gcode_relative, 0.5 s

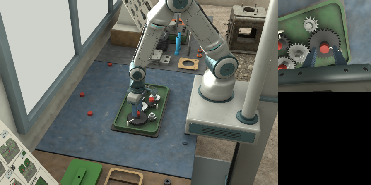R 402 136 62, 0 0 -100, 19 98 0, 41. Base. Camera 121 1267 1039, 19 -78 -60, -97 -24 1

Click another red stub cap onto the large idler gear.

G91 G1 X85.5 Y0.5 Z10.2
